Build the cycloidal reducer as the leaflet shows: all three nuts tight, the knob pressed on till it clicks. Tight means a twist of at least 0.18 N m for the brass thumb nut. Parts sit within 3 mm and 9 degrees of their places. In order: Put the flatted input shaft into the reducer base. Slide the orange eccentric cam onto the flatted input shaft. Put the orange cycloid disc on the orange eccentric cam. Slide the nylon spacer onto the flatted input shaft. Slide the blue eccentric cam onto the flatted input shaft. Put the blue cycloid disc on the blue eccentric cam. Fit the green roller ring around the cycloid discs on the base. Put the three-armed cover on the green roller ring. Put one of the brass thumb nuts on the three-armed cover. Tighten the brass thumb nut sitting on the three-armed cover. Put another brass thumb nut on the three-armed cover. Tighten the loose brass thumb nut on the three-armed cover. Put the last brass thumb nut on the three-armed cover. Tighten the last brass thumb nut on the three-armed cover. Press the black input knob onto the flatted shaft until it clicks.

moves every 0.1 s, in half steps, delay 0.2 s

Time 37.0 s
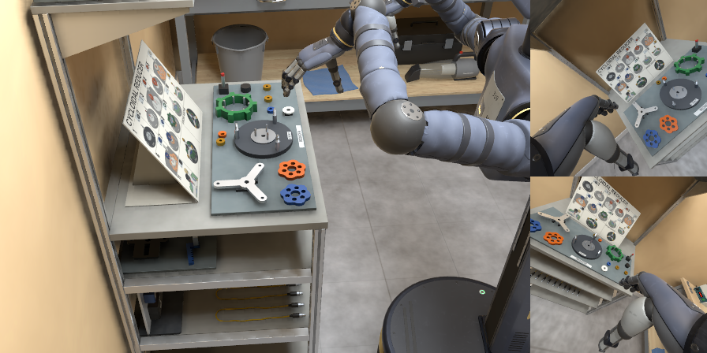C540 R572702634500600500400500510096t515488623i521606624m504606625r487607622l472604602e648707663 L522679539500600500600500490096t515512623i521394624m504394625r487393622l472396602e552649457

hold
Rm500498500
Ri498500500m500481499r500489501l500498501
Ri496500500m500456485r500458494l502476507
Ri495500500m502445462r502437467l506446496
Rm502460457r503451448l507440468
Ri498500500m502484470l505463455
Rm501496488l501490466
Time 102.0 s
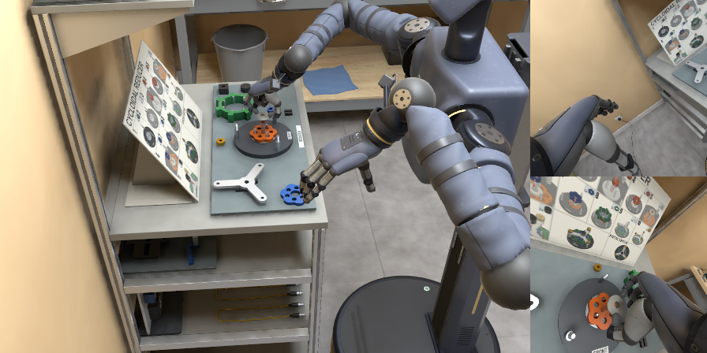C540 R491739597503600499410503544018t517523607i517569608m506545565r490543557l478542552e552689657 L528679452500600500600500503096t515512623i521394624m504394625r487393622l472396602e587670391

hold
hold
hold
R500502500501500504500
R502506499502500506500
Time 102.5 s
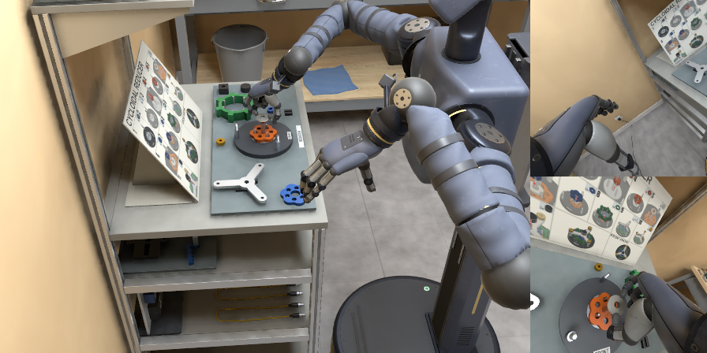C540 R491739597503600499410503544018t517523607i517569608m506545565r490543557l478542552e552689657 L528679452500600500600500503096t515512623i521394624m504394625r487393622l472396602e587670391

R502506499502500506500
R502504499502500506500
R500506500
R501508502
R500508500
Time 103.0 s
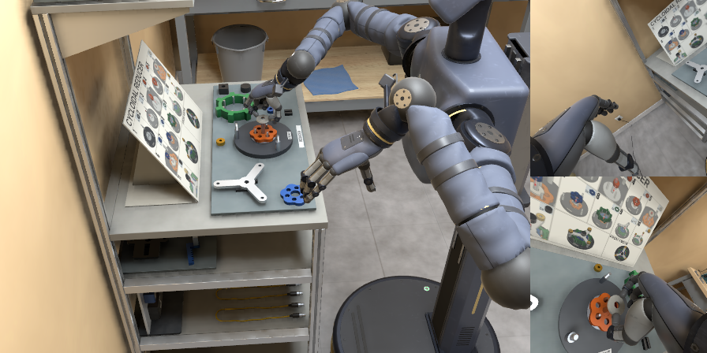C540 R491741597498600501410498544018t517523607i517569608m506545565r490543557l478542552e552690657 L528679452500600500600500503096t515512623i521394624m504394625r487393622l472396602e587670391

R500506500
hold
hold
hold
R500510500
R500520500
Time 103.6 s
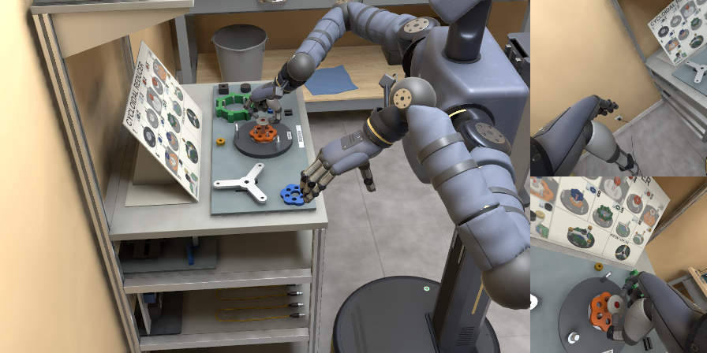C540 R491742597498600501410498544018t517523607i517569608m506545565r490543557l478542552e552690657 L528679452500600500600500503096t515512623i521394624m504394625r487393622l472396602e587670391

R500528500
R500532500e497502497
R502532499e496504495
R500526500
R501520502
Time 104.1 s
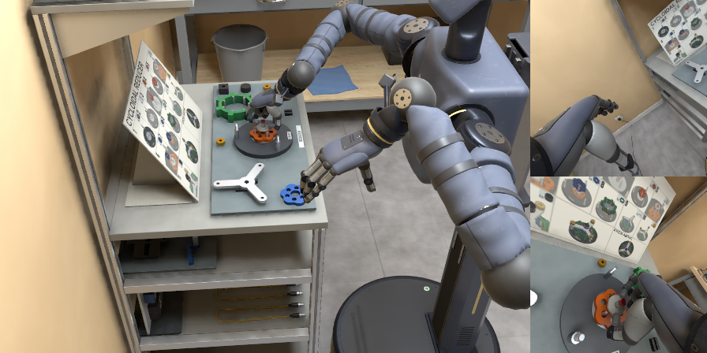C540 R491749597499600501410498544018t517523607i517569608m506545565r490543557l478542552e552692657 L528679452500600500600500503096t515512623i521394624m504394625r487393622l472396602e587670391

R501512502t498501499
R500506500
hold
hold
Ri501496498
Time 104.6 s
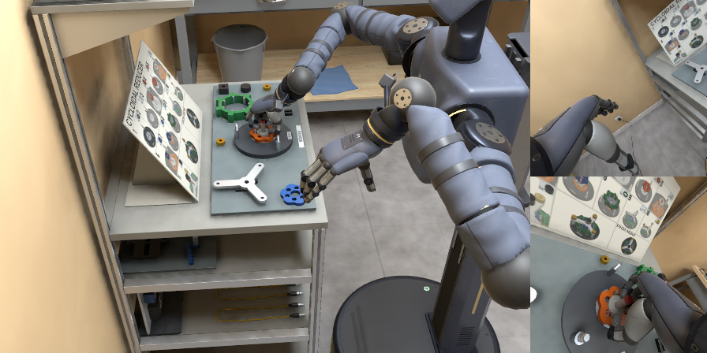C540 R491752597498600501410498544019t516523606i517569608m506545565r490543557l478542552e552693657 L528679452500600500600500503096t515512623i521394624m504394625r487393622l472396602e587670391

Rt500501500i500499500
Rt500499500i500501500
Rt500497500i500502500
Rt500496501i500504500
R500500500t500497500i500505500
Ri499504500m500499503r500499502l500499501
Rm500499506r500500504l501497503
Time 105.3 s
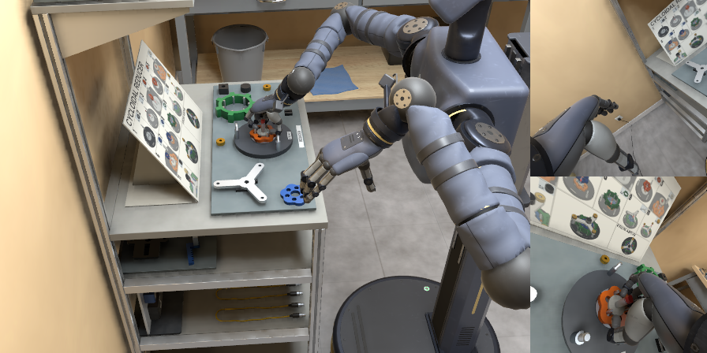C540 R491752597499600501410498544024t515520607i517573608m506545565r490543557l478542552e552693657 L528679452500600500600500503096t515512623i521394624m504394625r487393622l472396602e587670391

Rt501500500m500499507r500500504l501498504
Rm500500505r500499503l500499502
Rm500500503r499499502l500500502
Rm500500502r499500502l500500502
Rr500500502
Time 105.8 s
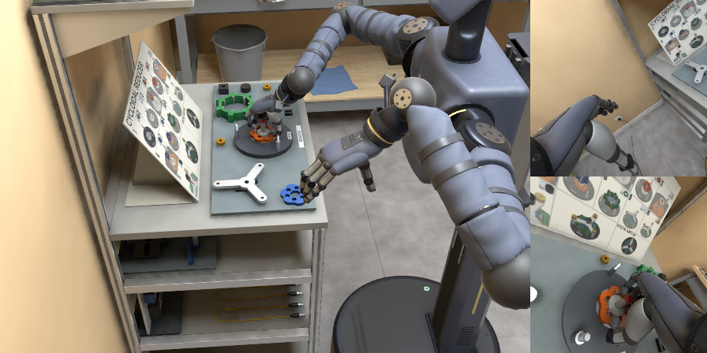C540 R491752597499600501410498544025t516519607i516575608m506543574r490542563l478539557e552693657 L528679452500600500600500503096t515512623i521394624m504394625r487393622l472396602e587670391

R500498500r500500502l500500502
R500486500
R500472500r500499501l500500502
R500456500499500498500r500499501l501500501
R500444500
R500442500r500500501
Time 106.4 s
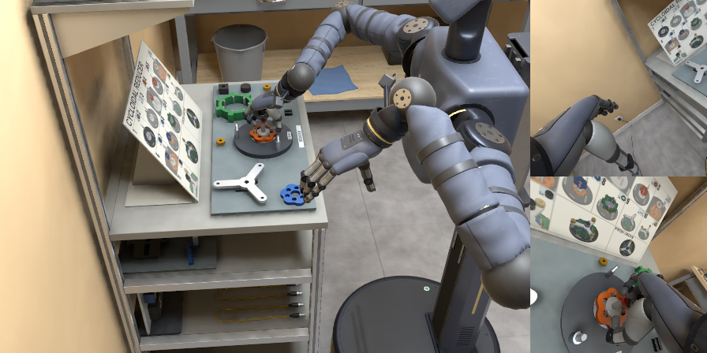C540 R491747597499600501410499544025t516519607i516575608m506543574r490541565l478539559e552691657 L528679452500600500600500503096t515512623i521394624m504394625r487393622l472396602e587670391

R500448500499500498500r500500501
R500462500
R501476502
R500488500
hold
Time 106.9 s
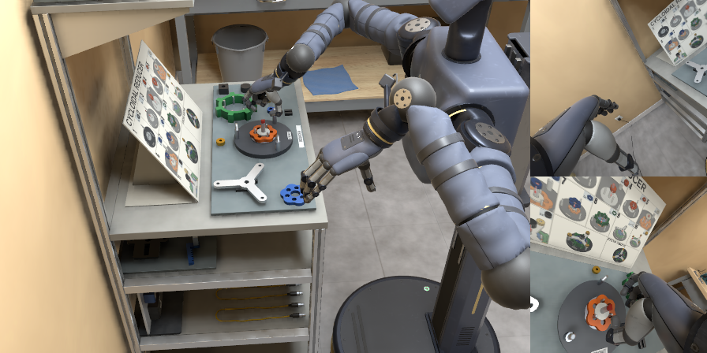C540 R491735597500600500410500544025t516519607i516575608m506543574r490540566l479539559e552688657 L528679452500600500600500503096t515512623i521394624m504394625r487393622l472396602e587670391

R500500500
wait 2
Rt500498504i500503506m500500505
Rt502491512i501513514m499505522
Rt501480517i503523516m499527543
Rt498474511i507522509m500552543
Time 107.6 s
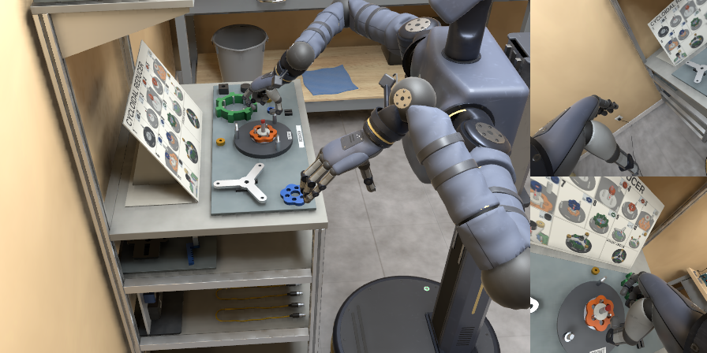C540 R491734597500600500410500544031t517516612i516581616m506543583r490540566l479539559e552688657 L528679452500600500600500503096t515512623i521394624m504394625r487393622l472396602e587670391

Rt498480504i506515502m501554526
Ri504507499m501536507
Rt499495499m501516499
Rm501506499
Rm500502500
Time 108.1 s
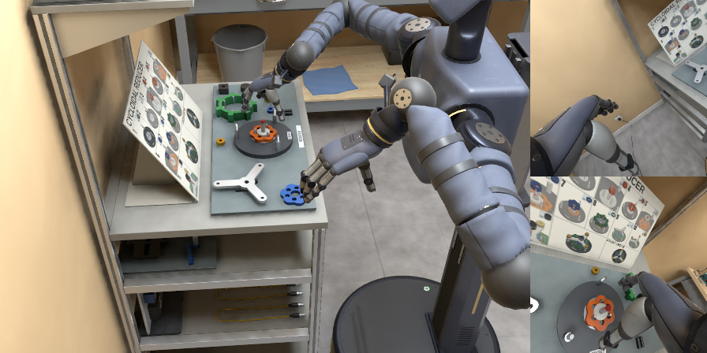C540 R491734597500600500410500544096t516489623i523606624m506604626r490540566l479539559e552688657 L528679452500600500600500503096t515512623i521394624m504394625r487393622l472396602e587670391

Rt500502501i500498501m500499500
R501494502498498501500t500514501i500487501m500490500
R500486506498494501500t500517501i500485501m500488500
R502486516500486500500i501488500m500488500
R504492526500476500500t500512500i501489500m500488500
R505498535500470500500t500514500i500488500m500488500
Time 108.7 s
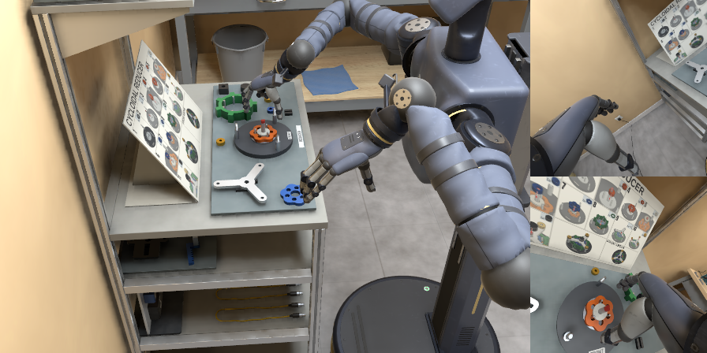C540 R491733598500600500409500542076t515502624i523592626m506596625r490540566l479539559e555686659 L528679452500600500600500503096t515512623i521394624m504394625r487393622l472396602e587670391

R505502536500466500500t500514500i500489500m500488500
R506502538500464500500t500511500i500488500m500488500
R506502538500464500500t500503500i500495500m500488500
R504502539498464501500t500501500i500494500m500495500
R504502539498464501500t500502500m500496500
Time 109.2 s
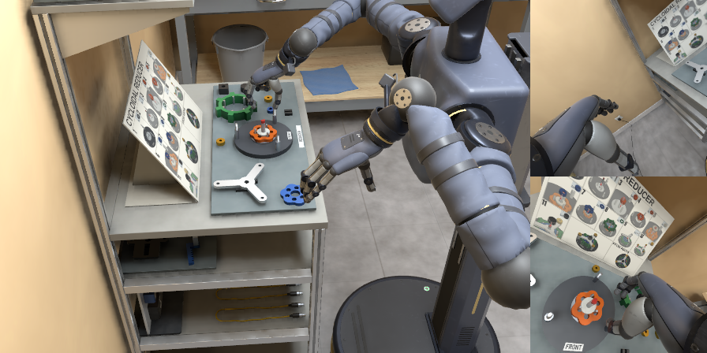C540 R493733608500600500400500510039t515520624i524574626m506575625r490540566l479539559e572681666 L528679452500600500600500503096t515512623i521394624m504394625r487393622l472396602e587670391

R506502538500464500500m500499500
R506502538500464500500t501506499i499496499m500496499r500500497l500500498
R504502539500464500500t500501500i500499500m500499500r500499500l500500501
R504502539500464500500i500501500r500500501l500500501
R506504538500462500500
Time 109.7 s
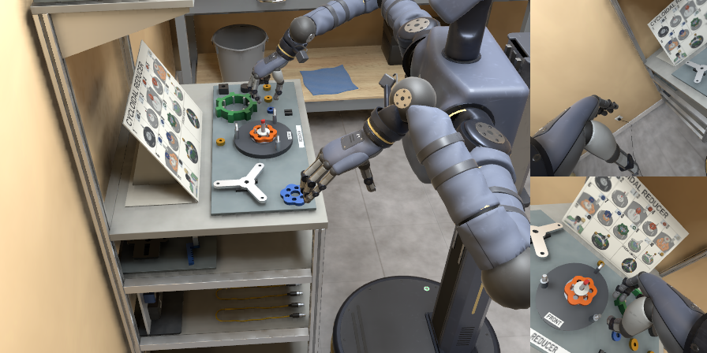C540 R494733618500600500403500477030t515524624i523569625m506570625r490540565l479539558e585677668 L528679452500600500600500503096t515512623i521394624m504394625r487393622l472396602e587670391

R506504538500462500500
R504502539500464500500
R504502539500464500500
R505514536500464500500
R505532536500464500500
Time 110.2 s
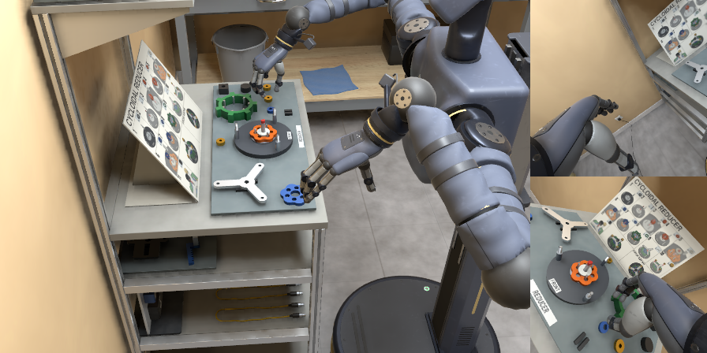C540 R495734628500600500414500449033t515523624i524571625m506571625r490540566l479539560e589675668 L528679452500600500600500503096t515512623i521394624m504394625r487393622l472396602e587670391

R504552526500474500500
R501566513500488500500
R501564504500496500500
R500546500
R500524500
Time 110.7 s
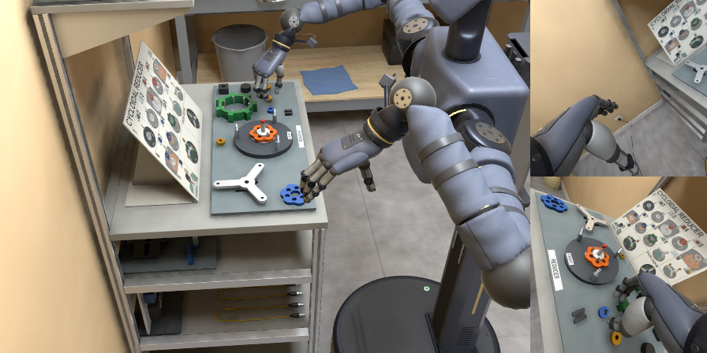C540 R496747634500600499427500431033t515523624i524571625m506571625r490540566l479539560e586677668 L528679452500600500600500503096t515512623i521394624m504394625r487393622l472396602e587670391

R500508500
hold
R500500500
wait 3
R502508499
R502516499500498500500
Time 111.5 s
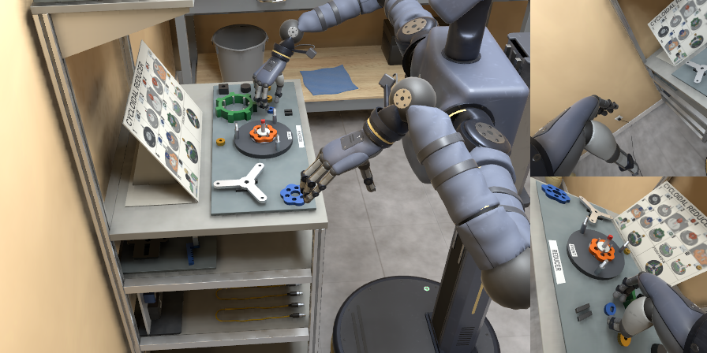C540 R496751634500600500427500431033t515523624i524571625m506571625r490540566l479539560e585678668 L528679452500600500600500503096t515512623i521394624m504394625r487393622l472396602e587670391

R500520500
R500520500
R500516500
R500508500
R500502500
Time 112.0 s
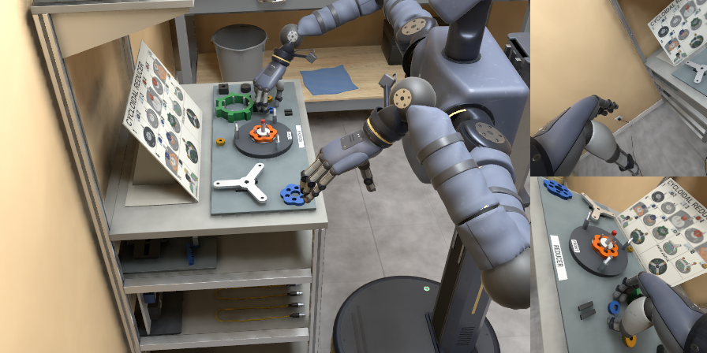C540 R496755634500600500428500431033t515523624i524571625m506571625r490540566l479539560e584679668 L528679452500600500600500503096t515512623i521394624m504394625r487393622l472396602e587670391

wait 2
Rt500505500i500495500m500495500
hold
Rt500505500i500495500m500495500
Rt500505500i500495500m500495500
Rt500505500i500495500m500495500
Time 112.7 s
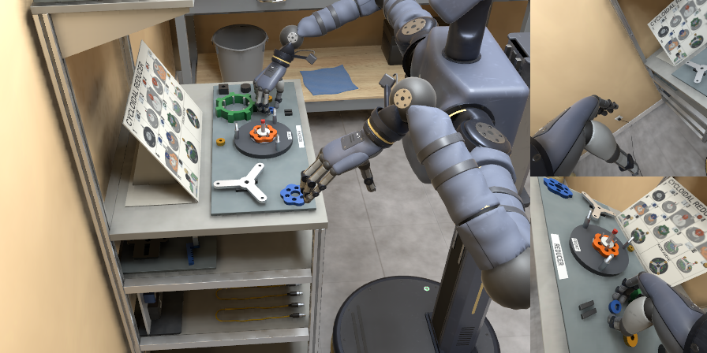C540 R497755634500600500428500431025t515526625i524566625m506566625r490540566l479539560e584679668 L528679452500600500600500503096t515512623i521394624m504394625r487393622l472396602e587670391

Rt500506500i500495500m500495500
Rt500501500m500500499
Rt500506498m500498499r500500499l500500499
Rt501511497i499496498m500496498r500500497l500500498
R500502500t501512496m500495498l501500497
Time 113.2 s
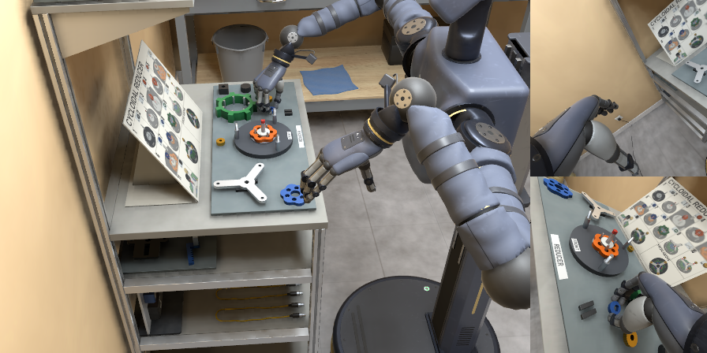C540 R496755634500600500428500431020t515527625i524562626m506563625r490540566l479539560e584679668 L528679452500600500600500503096t515512623i521394624m504394625r487393622l472396602e587670391

Rt501512497i499495498r500500497
Rm500495498r500500497l501501497
Rr500500497
Rm499494498r500500497l500500498
Rt501512497r500500497l500500498
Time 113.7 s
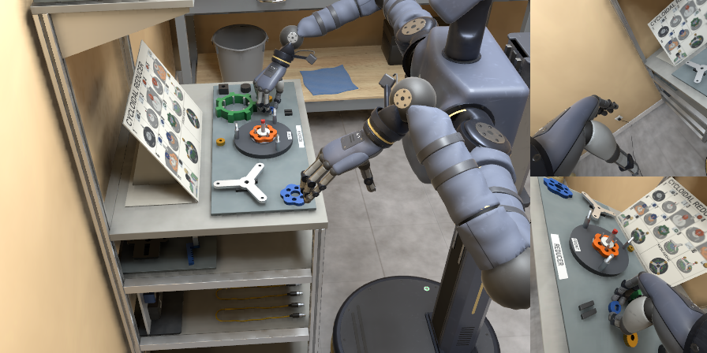C540 R496755634500600500428500431018t515529624i524562625m507562625r490540561l479540555e584679668 L528679452500600500600500503096t515512623i521394624m504394625r487393622l472396602e587670391

R500494500
R500480500i499494498r500501497l500501498
R500460500
R500442500
R498432490500506500500r500501499l500501499
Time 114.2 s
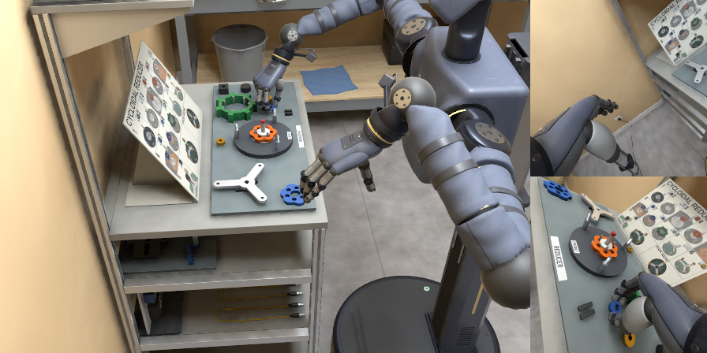C540 R496751634500600500428500431018t515529624i524562625m506562625r490541557l478541552e585678668 L528679452500600500600500503096t515512623i521394624m504394625r487393622l472396602e587670391

R496430474500516500500
R494444457500524500500
R493466447500530500500r499501499
R492486441500534500500
R492492441500536500500
